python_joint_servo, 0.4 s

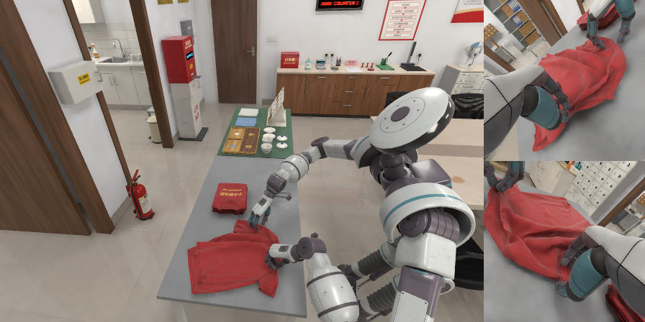R joints 62 59 -59 121 -129 46 -166, 603 -146 23, 7 8 -99, 70 71 10, 37, tips 22 30 152, 29 86 154, 6 89 154. L joints 47 51 -51 141 17 -78 52, 502 112 51, 7 -2 -100, -95 29 -8, 0, tips 22 -54 151, 31 -70 153, 6 -67 152. Torso joints 451. Base. Camera 543 809 1075, 13 -82 -55, -99 -14 -2
right.servo_j([1.089, 1.025, -1.033, 2.112, -2.259, 0.805, -2.904])
right.gripper.move(0.037)
right.move_thumb(0.022, 0.030, 0.152)
right.move_index(0.029, 0.086, 0.154)
right.move_middle(0.006, 0.089, 0.154)
left.servo_j([0.827, 0.899, -0.894, 2.454, 0.294, -1.358, 0.916])
left.gripper.move(0.000)
left.move_thumb(0.022, -0.054, 0.151)
left.move_index(0.031, -0.070, 0.153)
left.move_middle(0.006, -0.067, 0.152)
torso.move(0.451)
base.move(0.000, 0.000, 0.000)

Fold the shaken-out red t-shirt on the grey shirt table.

right.servo_j([1.083, 1.024, -1.034, 2.109, -2.265, 0.795, -2.905])
right.gripper.move(0.029)
right.move_thumb(0.021, 0.033, 0.153)
right.move_index(0.030, 0.083, 0.154)
right.move_middle(0.006, 0.086, 0.154)
left.move_thumb(0.026, -0.080, 0.138)
left.move_index(0.029, -0.052, 0.145)
left.move_middle(0.006, -0.061, 0.149)
